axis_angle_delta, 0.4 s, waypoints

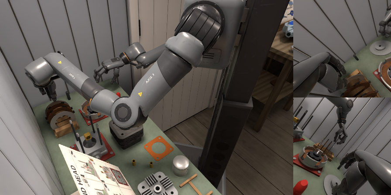R 505 -8 89, 39 31 -87, 68 54 50, 64, tips 17 6 124, 27 86 125, 6 87 125, -13 40 67. L 643 213 140, 0 1 -100, -73 69 0, 12, tips 17 -33 123, 25 -61 125, 6 -61 124, -13 -40 67. Base. Camera 69 783 743, 20 -72 -66, -97 -25 -2

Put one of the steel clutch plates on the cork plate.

right position: 0.0 0.0 0.0; gripper: 6.4; thumb: 0.0 -0.1 0.0; index: 0.0 0.0 0.0; middle: 0.0 0.1 0.0; ring: 0.0 0.1 -0.1
left position: 0.4 0.3 -0.4; rotation: -0.33 0.11 0.94 1.4; gripper: 1.3; thumb: 0.0 0.0 0.0; index: 0.0 0.0 0.0; middle: 0.0 0.0 0.0; ring: -0.1 0.0 0.0
base: 0.0 0.0 0.0
